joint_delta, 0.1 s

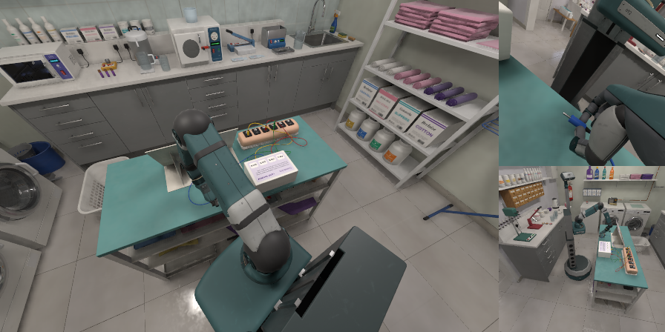R joints 5 53 101 64 -165, 420 -56 22, -4 -15 -99, -96 29 -1, 0, tips 17 35 106, 19 56 107, 7 44 66. Torso joints 668. Base. Head -44 50. Camera -4 120 815, 46 -44 -77, -69 -72 0

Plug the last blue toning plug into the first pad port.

R501495502504499500t501507497i501492496m500500498 B500500500
